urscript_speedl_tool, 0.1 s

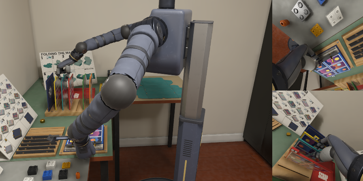R -432 431 1329, -6 100 -1, -99 -6 -12, 5, tips 15 37 125, 23 57 125, 6 56 126, -10 40 66, -21 39 60. L -222 592 874, -10 30 95, -14 -95 29, 0, tips 16 -38 125, 17 -53 126, 6 -45 63, -10 -43 56, -22 -42 51. Base. Camera 631, 1 35 94, 100 -2 0

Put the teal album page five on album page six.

speedl(in_tool([0.000, 0.000, 0.000, 0.00, 0.00, 0.00]), a=5) # right
rq_move(255) # right
set_thumb([0.000, -0.010, 0.000]) # right
set_index([0.000, -0.012, 0.000]) # right
set_middle([0.000, 0.000, 0.000]) # right
set_ring([0.000, 0.000, 0.000]) # right
set_little([0.000, 0.000, 0.000]) # right
speedl(in_tool([0.000, 0.000, 0.000, 0.00, 0.00, 0.00]), a=5) # left
rq_move(255) # left
set_thumb([0.001, 0.014, 0.002]) # left
set_index([-0.007, -0.042, 0.007]) # left
set_middle([0.000, 0.000, 0.000]) # left
set_ring([0.000, 0.000, 0.000]) # left
set_little([0.000, 0.000, 0.000]) # left
set_base([0.000, 0.000, 0.00])
